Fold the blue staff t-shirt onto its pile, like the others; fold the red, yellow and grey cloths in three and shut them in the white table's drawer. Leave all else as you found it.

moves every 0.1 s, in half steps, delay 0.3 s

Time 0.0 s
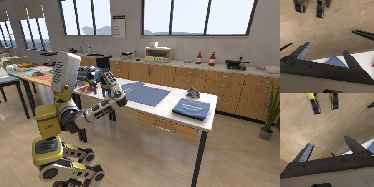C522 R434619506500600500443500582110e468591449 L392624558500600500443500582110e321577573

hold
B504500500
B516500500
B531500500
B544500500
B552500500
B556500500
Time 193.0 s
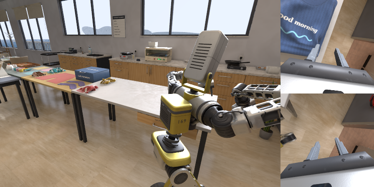C522 R659617430546588511586453520050e651552357 L637614516533594511588474461050e571587558

L492500582519508511500
L495500581514506509500
L497500582508506507500
L499502580502504505500
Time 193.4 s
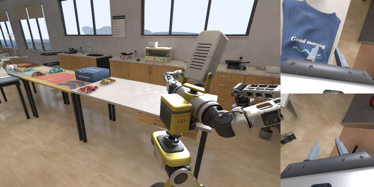C522 R659617430546588511586453520050e651552357 L635614535527594522587486452050e563588559

L500504578499502504500
L500508578499502504500
L503510577499504504500
L504512578499504504500
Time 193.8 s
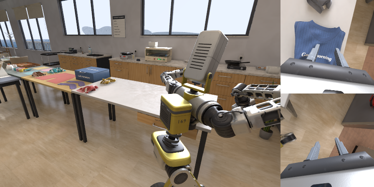C522 R659617430546588511586453520050e651551357 L634615553522594527585495448050e557588559

L506512579499502504500
L508514579498502506500
L508516579498502506500
Re500500500 L511518578497504503500e527496501
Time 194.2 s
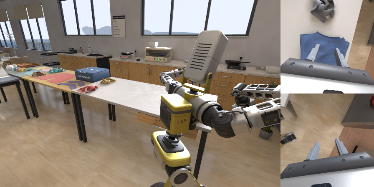C522 R659617430546588511586453520050e651551357 L635617570520595524584496445050e556588559

L513518579499504504500
L513516572499502504500
L512518562499502504500
L511514548
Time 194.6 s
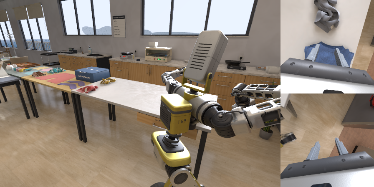C522 R659617430546588511586453520050e651551357 L637621588517596521583498444050e561588559

L509510535
L507504517500500500500
L502500505
hold
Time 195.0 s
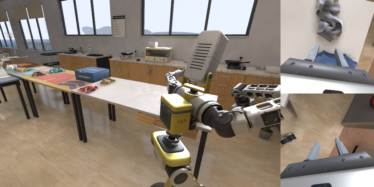C522 R659617430546588511586453520050e651551357 L639624602514597520582500442050e570589558

hold
L504520499499506502503
L511540500499512502497
L515558501499518502500
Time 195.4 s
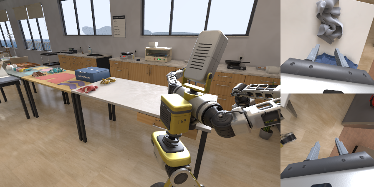C522 R659617430546588511586453520050e651551357 L640625605514597519582500442050e572589558

L515566501499522502500
L515568499497522501500
L513562498497522501496
L511556500497524503500
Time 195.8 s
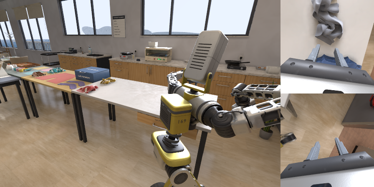C522 R659617430546588511586453520050e651551357 L642633605514597518576500435047e573591558

L508550503497522503500
L506542502499518502500
L504536501500514500500
L503532503
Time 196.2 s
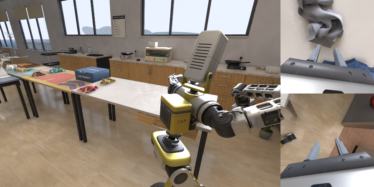C522 R659617430546588511586453520050e651551357 L645647605515598513564500423043e576595557

L501530503500502500503
L501522503
L502516501500500500496
L500512500
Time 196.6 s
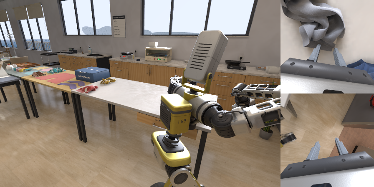C522 R659617430546588511586453520050e651551357 L646655605516598511555500417043e579598556

L500506500
L500506500
hold
hold
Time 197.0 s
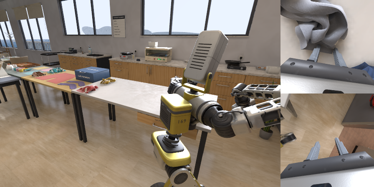C522 R659617430546588511586453520050e651551357 L646659605516598511555500417042e580599556

hold
hold
L499506502500500500492
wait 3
L500508500499498502494
hold
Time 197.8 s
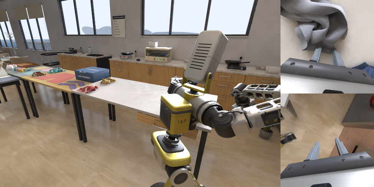C522 R659617430546588511586453520050e651552357 L646659605516598511555500416034e580599556

L500506500500500500500
hold
L500508500500500500494
hold
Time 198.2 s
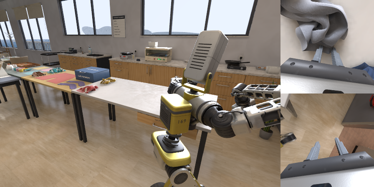C522 R659617430546588511586453520050e651551357 L646659605516598511556500417028e581599556

hold
hold
L500508500499500502494
hold
hold
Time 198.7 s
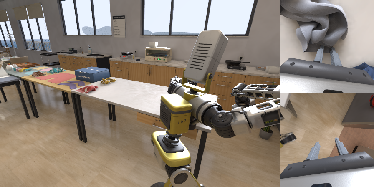C522 R659617430546588511586453520050e651551357 L646659605516598511555500417023e580599556

hold
L498508499500500500494
hold
hold
hold
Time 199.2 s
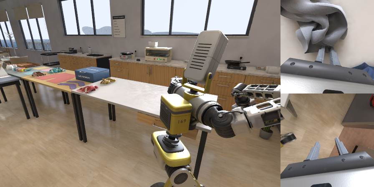C522 R659617430546588511586453520050e651551357 L646659605516598511555500417017e581599556

L499508502497500501496
hold
L497508501500500500500
hold
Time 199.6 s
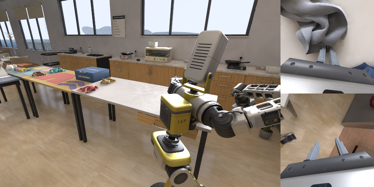C522 R659617430546588511586453520050e651551357 L646659605516598511555500417011e580599556

hold
hold
hold
hold
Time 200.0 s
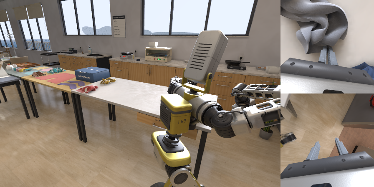C522 R659617430546588511586453520050e651551357 L646659605517598511555500417006e580599556

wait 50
L497500501
L497490501
L500478500500500500495
L500466500
L500460500
L502458501
L500458500
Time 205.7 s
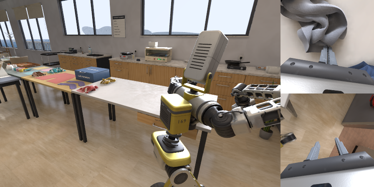C522 R659617430546588510586453520050e651552357 L646657606516598511555500417002e580598556

L500456500
L500454500
L500452500503498499500
L499450502505498498500
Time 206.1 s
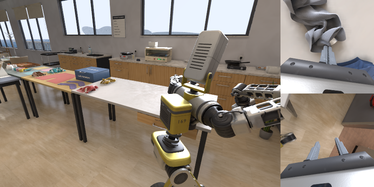C522 R659617430546588510586453520050e651551357 L646647605516598511555500417002e579595557

L501448503506498494500
L503446503509500493500
L501444504509500493500
L501440504507498492500
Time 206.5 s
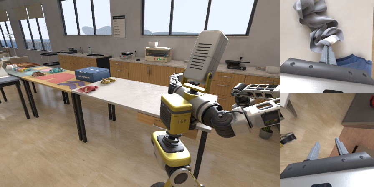C522 R659617430546588510586453520050e651551357 L646636606517598513556501417002e578592557

L501438504507498492500
L500436506509498493500
L500434506509498493500
L500432506509498493500
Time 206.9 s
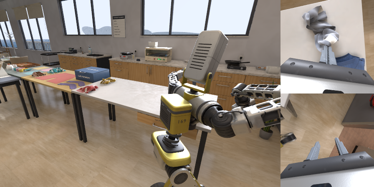C522 R659617430546588510586453520050e651551357 L646624606523595519557503418002e575589558

L501430504509498493500
L501428504509498493500
L500428506509500493500
L500430506509500493500
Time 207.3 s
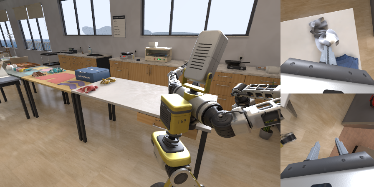C522 R659617430546588510586453520050e651551357 L646609608528592526558505419002e574585558

L500436506508498494500e506476494
L498450506506498496500e506476496
L499466502503500497500
L499482502503500499500
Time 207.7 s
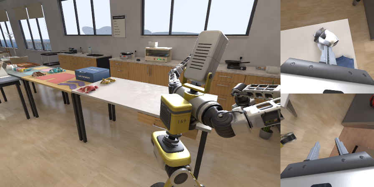C522 R659617430546588510586453520050e651551357 L646593609534589532559507419002e576581557

hold
L500500500
hold
hold
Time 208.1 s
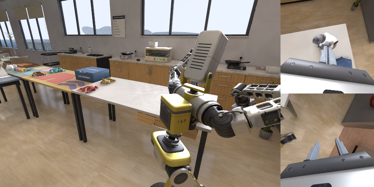C522 R659617430546588511586453520050e651551357 L646585610535587535559508420002e577577556

hold
hold
hold
hold
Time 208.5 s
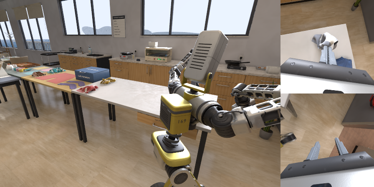C522 R659617430546588510586453520050e651551357 L646585610535587535560508420002e577577556

hold
hold
hold
hold
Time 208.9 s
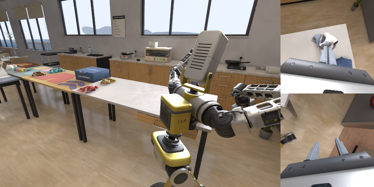C522 R659617430546588511586453520050e651551357 L646585610535587535560508420002e577577556

hold
hold
hold
hold
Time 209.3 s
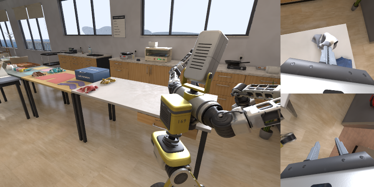C522 R659617430546588511586453520050e651551357 L646585610535587535560508420002e577577556

hold
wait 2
L496482505503498497500
L490464509508496494500
L481446510513496494500
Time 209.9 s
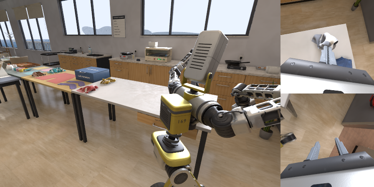C522 R659617430546588511586453520050e651551357 L646585610535587535560508420002e577577556

L476434515515496493500
L473430516515494493500
L473432516515494493500
L471434515516494491500
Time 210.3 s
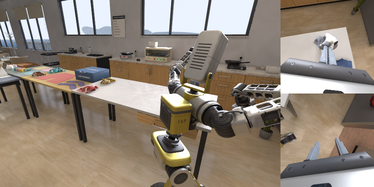C522 R659617430546588510586453520050e651551357 L644577611537583541561511422002e576575556

L469434517516494491500
L466436518516496491500
L466438518515496493500
L464440519515494495500
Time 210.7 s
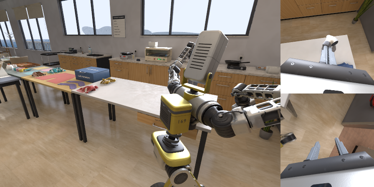C522 R659617430546588510586453520050e651551357 L638562615541575551565515426002e574571556

L462442516514494496500
L459444515511494498500
L457444514511494498500
L455444514511494498500
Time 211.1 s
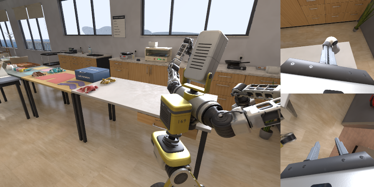C522 R659617430546588510586453520050e651551357 L630548619543567561569519430002e573567555

L451446512511494498500
L449448512511494498500
L447450513511494498500
L445450512511494498500
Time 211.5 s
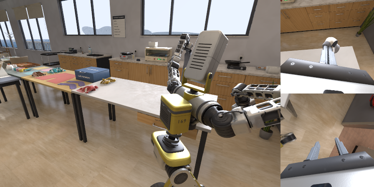C522 R659617430546588510586453520050e651551357 L620536622542560568572524435002e572562553

L445452512511494498500
L447456511511494498500
L451462508509494499500
L461472508507496498500
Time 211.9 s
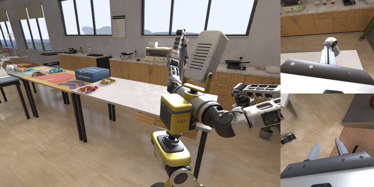C522 R659617430546588510586453520050e651551357 L608524625540554574575527440002e569556551

L473480505
L486490504503498499500
hold
hold
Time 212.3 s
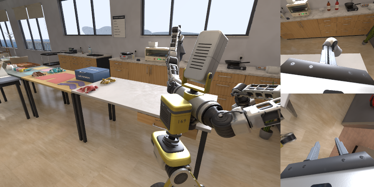C522 R659617430546588511586453520050e651551357 L598516627538548579578530444002e566552549

hold
hold
hold
hold
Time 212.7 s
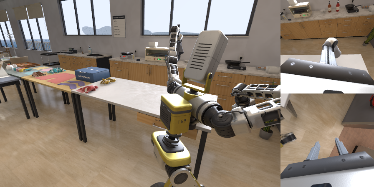C522 R659617430546588510586453520050e651551357 L596515628538547580578530445002e566551548

hold
hold
hold
hold
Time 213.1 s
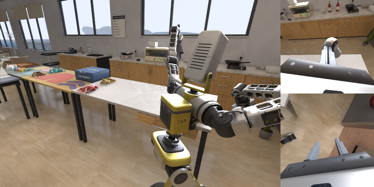C522 R659617430546588511586453520050e651551357 L596515628538547580578530445002e566551548

hold
hold
hold
hold
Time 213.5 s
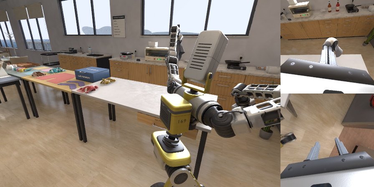C522 R659617430546588511586453520050e651551357 L596515628538547580578530445002e566551548

hold
hold
hold
hold
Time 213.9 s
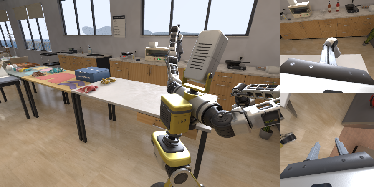C522 R659617430546588510586453520050e651551357 L596515628538547580578530445002e566551548

hold
hold
hold
hold
